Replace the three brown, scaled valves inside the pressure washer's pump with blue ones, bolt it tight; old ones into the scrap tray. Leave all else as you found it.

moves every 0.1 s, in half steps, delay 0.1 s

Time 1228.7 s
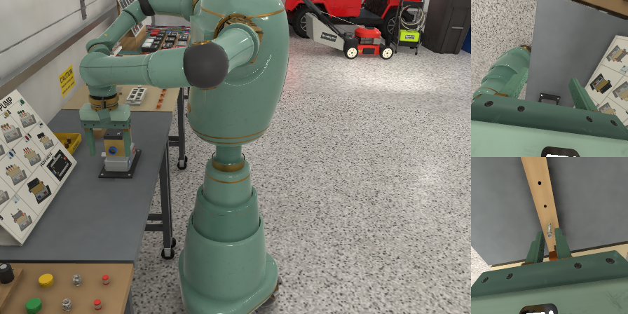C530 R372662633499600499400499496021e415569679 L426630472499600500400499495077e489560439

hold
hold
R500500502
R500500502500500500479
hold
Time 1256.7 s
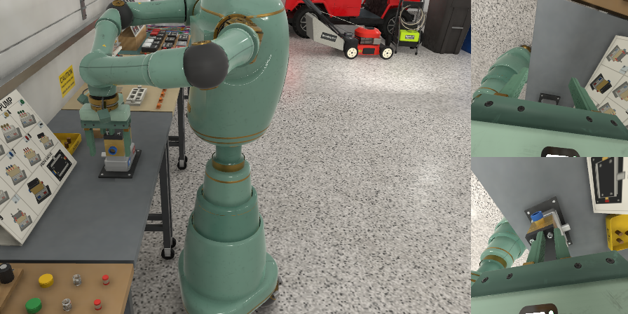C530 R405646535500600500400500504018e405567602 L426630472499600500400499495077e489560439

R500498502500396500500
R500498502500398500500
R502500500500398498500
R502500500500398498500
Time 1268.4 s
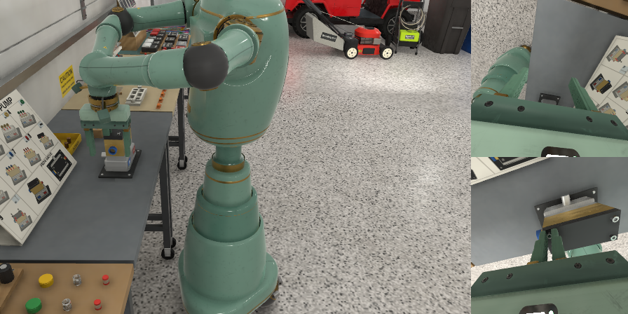C530 R405647534499600500512500599009e405573605 L426630472499600500400499495077e489560439

R502498502500604498500
R502498502502604500500
R502500500500602500500
R502500500500600500500
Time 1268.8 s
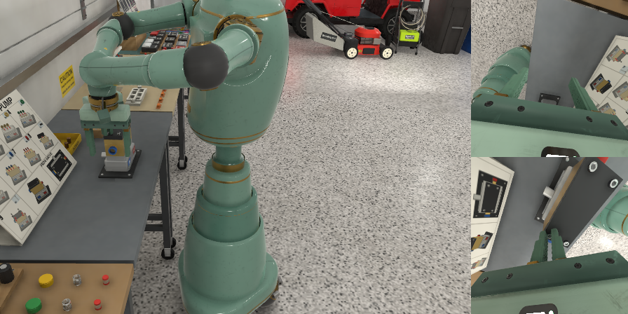C530 R405647535499600501579500562009e405577605 L426630472499600500400499495077e489560439

R502500500500584500500
R502500500500564500509
R502500500500536500500
R502500500500512498500
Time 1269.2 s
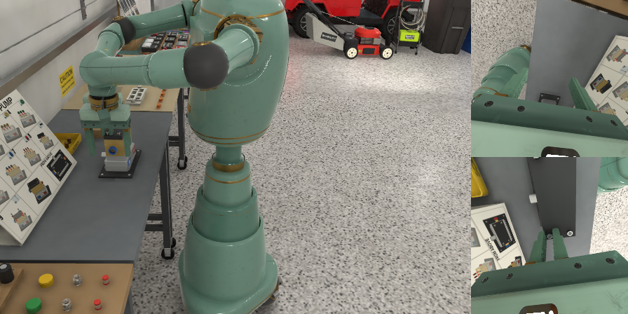C530 R405647535500600501600500509018e405581606 L426630472499600500400499495077e489560439

hold
R500500500500498500500
R500500500500482500500
R500498502500460500500
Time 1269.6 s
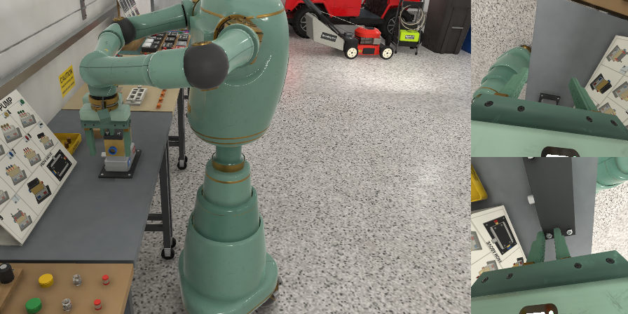C530 R405647534500600501600499509018e405581606 L426630472499600500400499495077e489560439

R500498502500432500500
R500500500500410500500
R500500500498400500500
R502500500498398500500
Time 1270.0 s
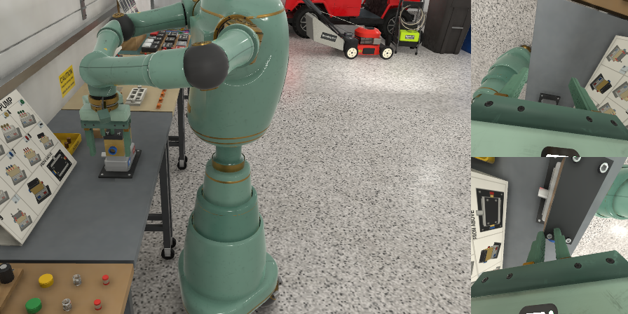C530 R405647534500600501580499560018e405578605 L426630472499600500400499495077e489560439

R502498502500398500500
R500498500500398500500
R500500500500398500500
R502500500500396500500
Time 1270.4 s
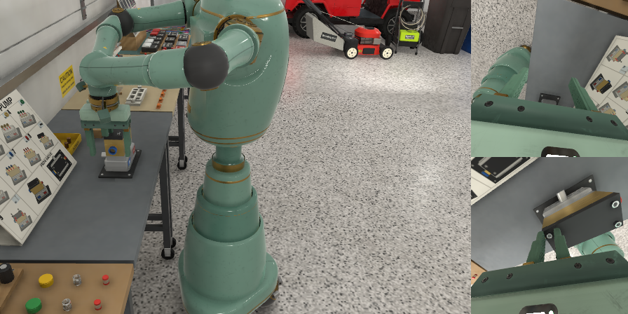C530 R405647534499600500514500599018e405574605 L426630472499600500400499495077e489560439

R502498500500396500500
R502498500500398500500
R500498500500398500500
R500498502500398498500
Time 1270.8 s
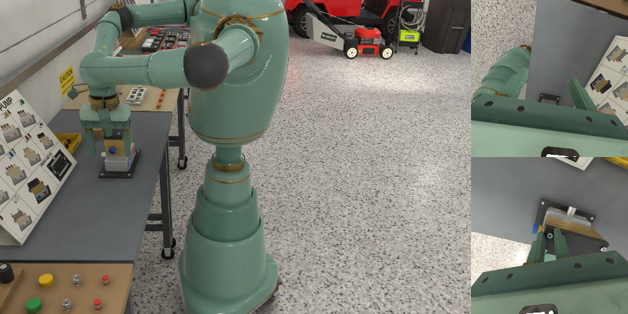C530 R405647534499600500440500580018e405570603 L426630472499600500400499495077e489560439

R500500502500398498500
R500500500500398500500
R500500500498396500500
R500498500498396500500
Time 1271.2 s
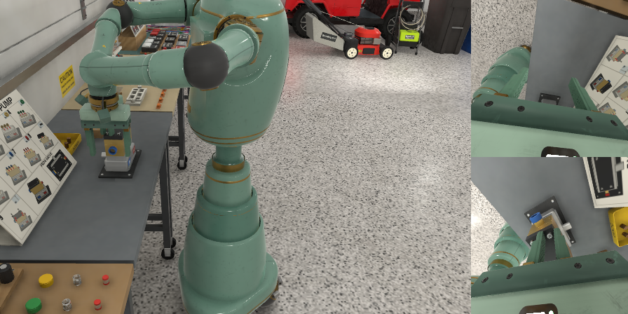C530 R405647534500600500401500514018e405567602 L426630472499600500400499495077e489560439

R500498502500398500500
R502500502500398500500
R500500500500398500500
R500498500500398500500
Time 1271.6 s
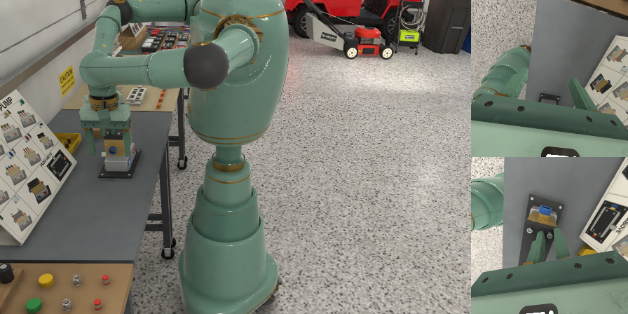C530 R405647535500600499420500440018e406564602 L426630472499600500400499495077e489560439

R500498500500398498500
R502498502500396498500
R500498502500396500500
R500498500500398500500
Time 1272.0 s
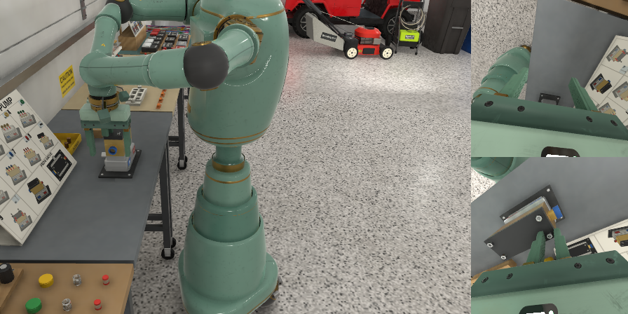C530 R405647535501600500487500401018e406562601 L426630472499600500400499495077e489560439

R500500500500398500500
R500500502500398500500
R502500502500414500500
R502500500500438500500
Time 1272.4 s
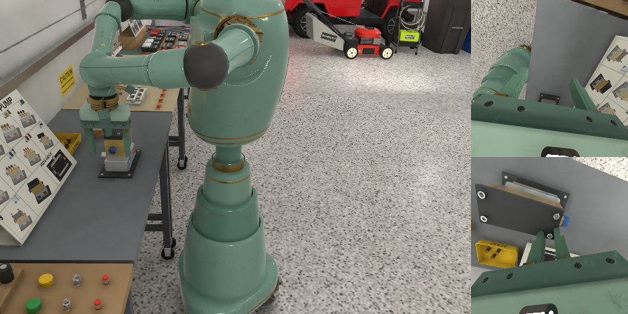C530 R405647535501600501559500419018e406561600 L426630472499600500400499495077e489560439

R500500500500464500500
R500498500
hold
hold
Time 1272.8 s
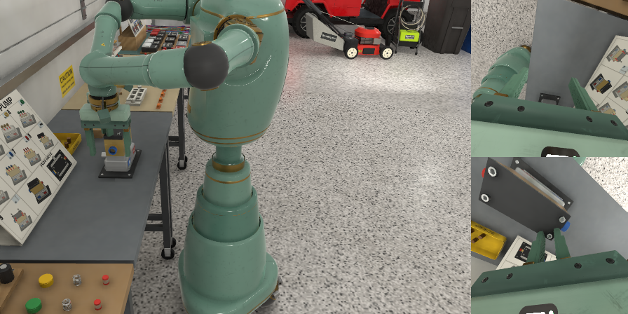C530 R405647535501600501576500434018e407560600 L426630472499600500400499495077e489560439

hold
R502496500500500500489
hold
hold
hold
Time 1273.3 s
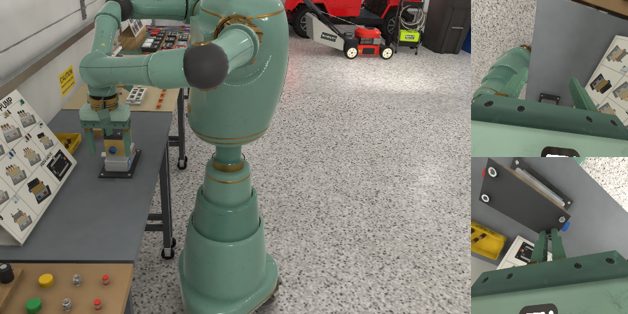C530 R405647535501600501575500434009e407560600 L426630472499600500400499495077e489560439

R500496500500504500500
R500496500500518500500
R500496500500534500500
R500496500500554500500
R500496500500572500500
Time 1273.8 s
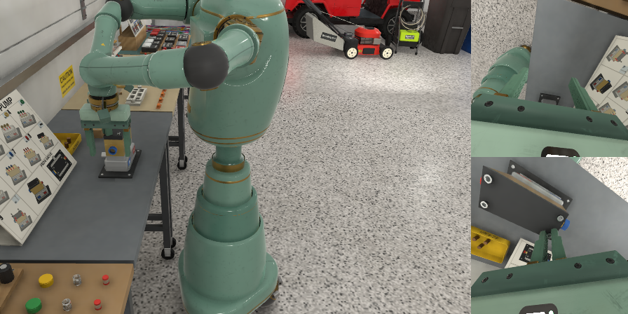C530 R405647535501600501566500425009e407560600 L426630472499600500400499495077e489560439

R500498500500580502500
R500498500500580502500e497510507
R500498500500580500500
R500498500498580500500
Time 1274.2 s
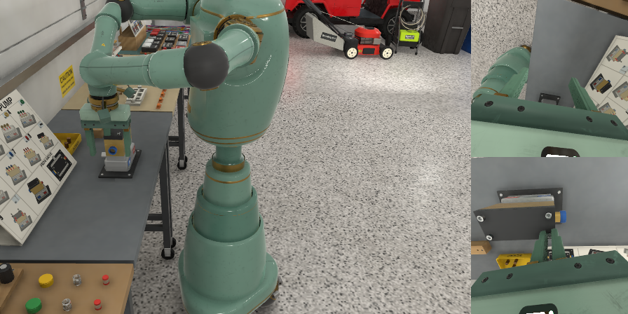C530 R405647535501600501514501401009e406562600 L427630472499600500400499495077e489560439

R502498500498580500500
R502498502500578500500
R502498502500578500500
R502498502500580500500
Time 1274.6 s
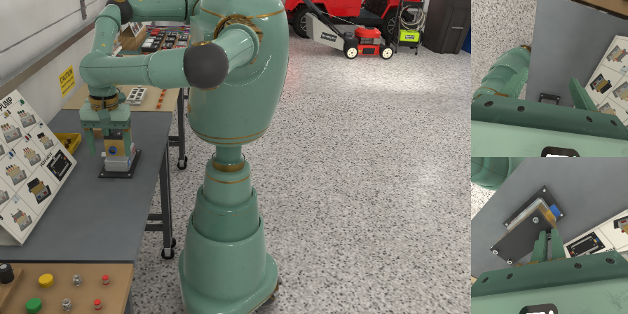C530 R405647535501600500455500411009e406563601 L426630472499600500400499495077e489560439

R500498502500580500500
R500498502500580500500
R500498500500580500500
R500498500500580500500
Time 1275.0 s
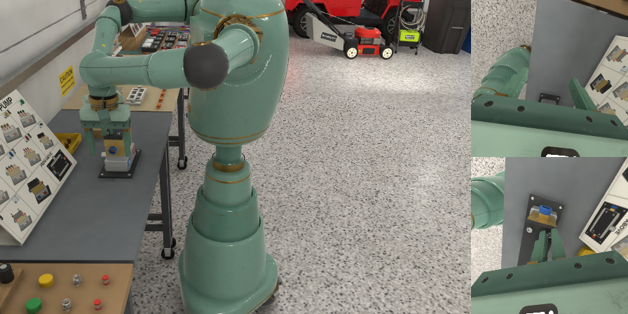C530 R405647535501600499412500453009e405565602 L426630472499600500400499495077e489560439

R500498502500580500500
R502498502500580500500
R502498502502580500500
R502498502500578500500
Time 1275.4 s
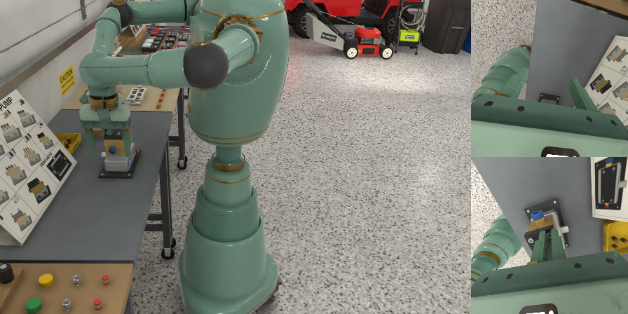C530 R405647535500600499401500512009e405566603 L426630472499600500400499495077e489560439

R502498500500578500500
R502498500500580500500
R502498500500580500500
R502498502500580500500
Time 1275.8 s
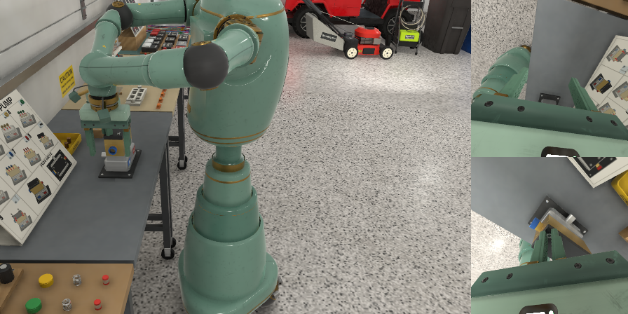C530 R405647534500600499426500567009e405568603 L426630472499600500400499495077e489560439

R502498502500580500500
R502498502500580500500
R502498502502580500500
R502498500502578500500
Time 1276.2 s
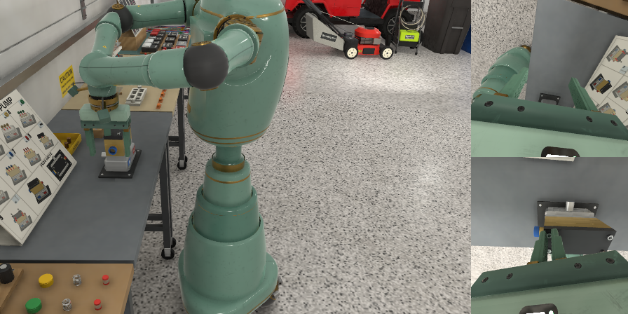C530 R405647534499600500478500597009e405571604 L426630472499600500400499495077e489560439

R502498500500578500500
R500498500500580500500
R500498500500580500500
R502498500500580500500e499522506
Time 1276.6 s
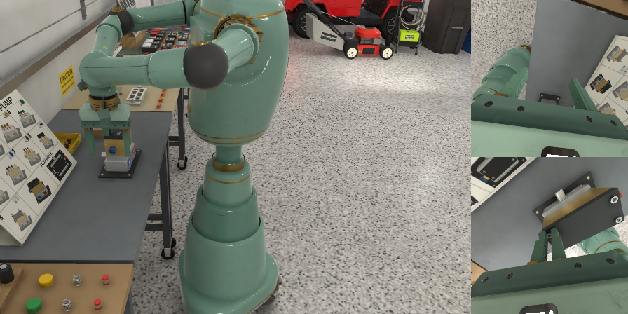C530 R405647534499600501537499593009e405573604 L426630472499600500400499495077e489560439

R502498500500580500500
R502498500500578500500
R502498500500578500500
R502498500500578500500
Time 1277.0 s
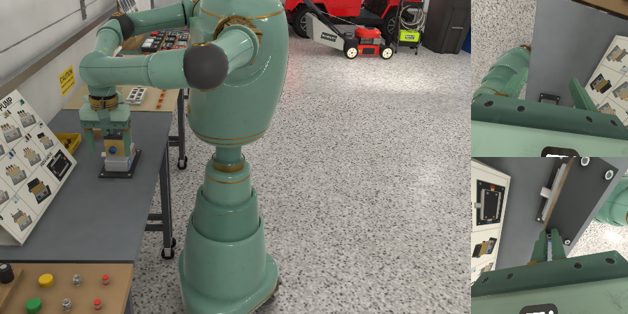C530 R405647535500600501584500555009e405577605 L426630472499600500400499495077e489560439

R502498500498564500500
R502498500498544500500
R502498500500522500500
hold
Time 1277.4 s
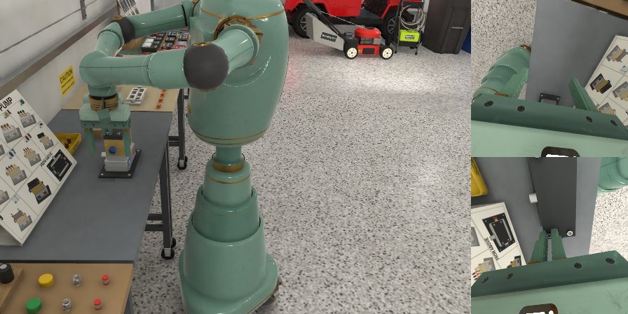C530 R405647535500600501600500510009e405580606 L426630472499600500400499495077e489560439

hold
R502498500500500500509
hold
hold
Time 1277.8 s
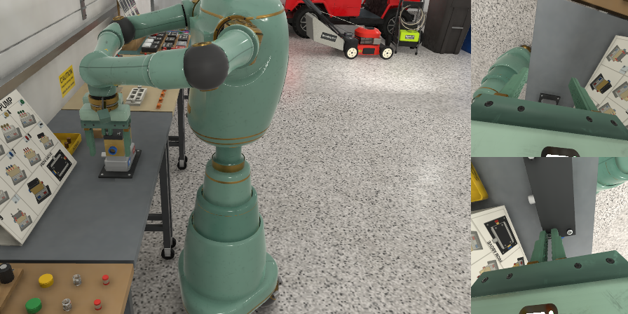C530 R405647534500600501600500507016e405580606 L426630472499600500400499495077e489560439

hold
R500500502500496500500
R500500502500478500500
R500500502500456500500
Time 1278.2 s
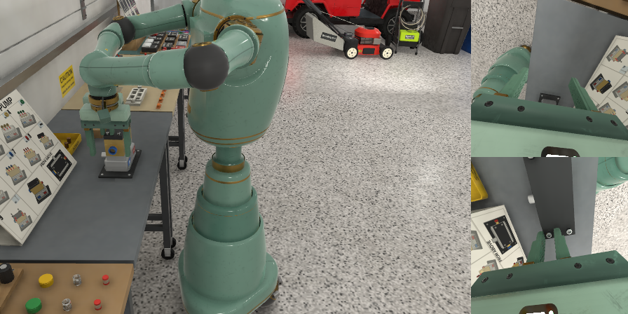C530 R405647534500600501600500508018e405580606 L426630472499600500400499495077e489560439

R500498502500428498500
R500498500500408498500
R500500500500400500500
R500500500500398500500
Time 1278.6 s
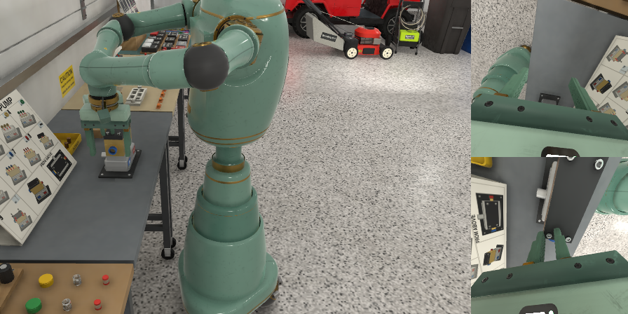C530 R405647534500600501583499555018e405577605 L426630472499600500400499495077e489560439

R502498500498396500500
R502498500498396500500
R500500502500398500500
R500498500500398500500
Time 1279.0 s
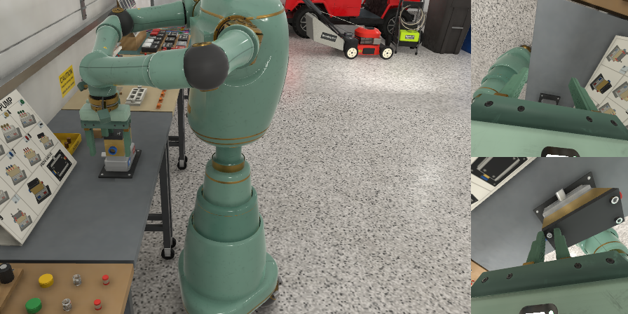C530 R405647534499600500519500598018e405573604 L426630472499600500400499495077e489560439

R502500500500398500500
R502500502500398500500
R500498502500398500500
R500498500500396500500
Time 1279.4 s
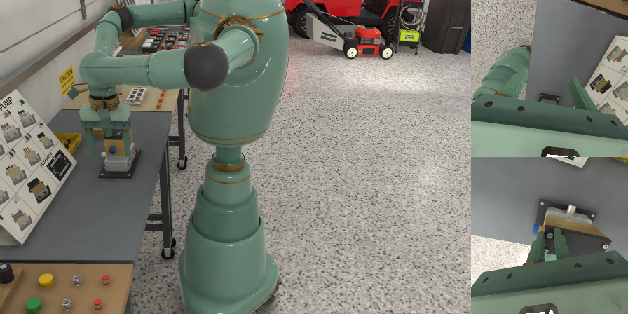C530 R405647534499600500445500583018e405569603 L426630472499600500400499495077e489560439

R500498500500396498500
R500500500500398498500
R500500500500398500500
R500498500498398500500
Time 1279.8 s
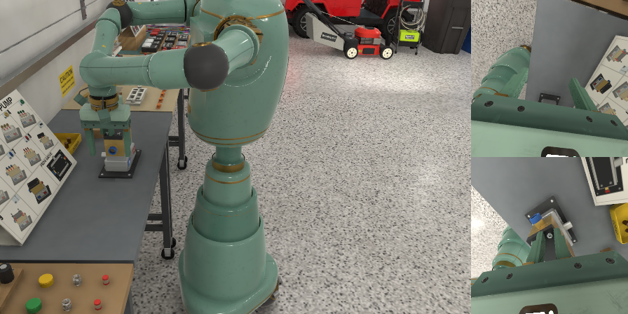C530 R405647534500600500402501520018e405566602 L426630472499600500400499495077e489560439

R502498502500398500500
R500498502500398500500
R500500500500396500500
R500500500500396500500
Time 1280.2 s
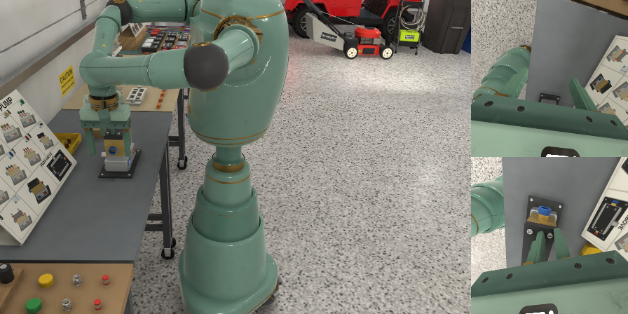C530 R405647535500600500417500445018e406564601 L426630472499600500400499495077e489560439

R502500500500398498500
R500498502500398498500
R500498502500398500500
R500498500500398500500
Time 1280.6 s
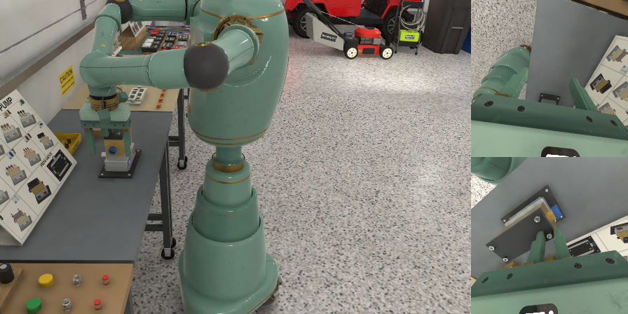C530 R405647535501600500480500402018e406562601 L426630472499600500400499495077e489560439

R502500500500398500500
R502500500500400500500
R500498500500418500500
R500498500500442500500
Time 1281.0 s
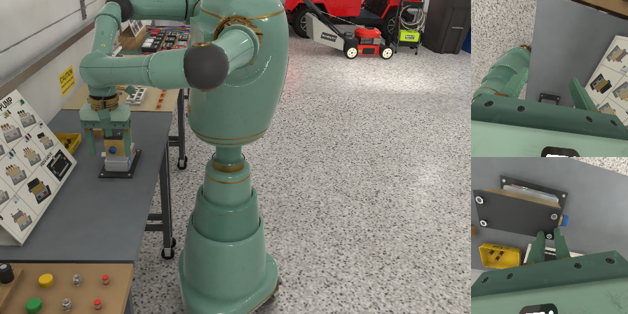C530 R405647534501600501555500416018e406561600 L426630472499600500400499495077e489560439

R502498502500470500500
hold
hold
R500500500500500500500
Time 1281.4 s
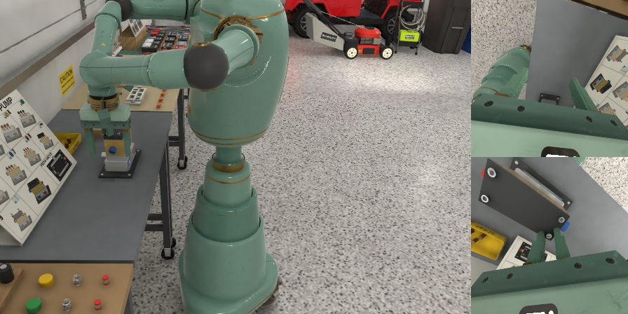C530 R405646535501600501575500434018e407560600 L426630472499600500400499495077e489560439

hold
hold
R500498500500500500489
hold
R500498500
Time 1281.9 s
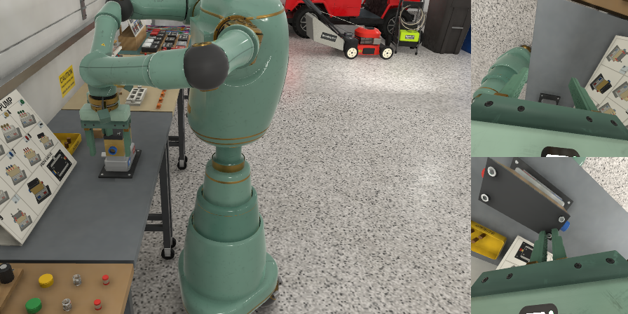C530 R405647535501600501575500434009e407560600 L426630472499600500400499495077e489560439

hold
R500498500500504500500
R500498500500518500500
R500498500500534500500
R500498500500556500500
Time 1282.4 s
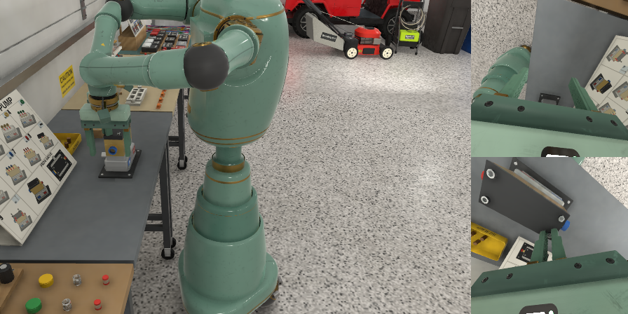C530 R405647535501600501571500430009e407560600 L426630472499600500400499495077e489560439

R500498500500572500500
R500498500500578500500
R500498500500580502500
R500498500500580502500
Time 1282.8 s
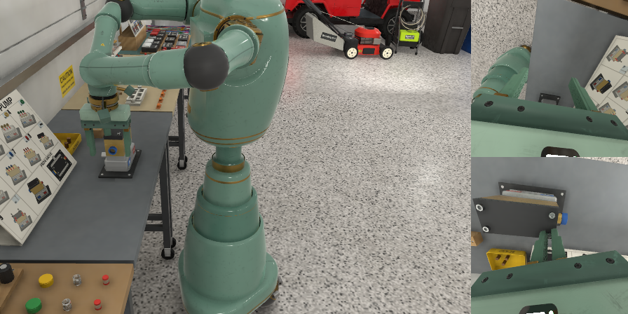C530 R405647535502600501529500404009e406561600 L426630472499600500400499495077e489560439

R500498500500580500500
R500498500498580500500
R500498500498578500500e497512505
R500498500500578500500e497512505
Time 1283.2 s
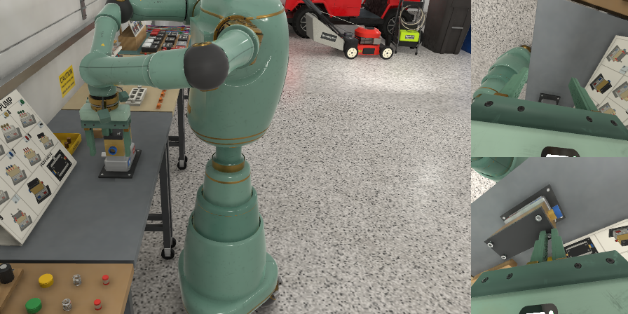C530 R405647535501600500468500405009e406562600 L426630472499600500400499495077e489560439

R500500500500580500500e499510504
R502500500500580502500
R502500500500580502500
R502500500500580500500
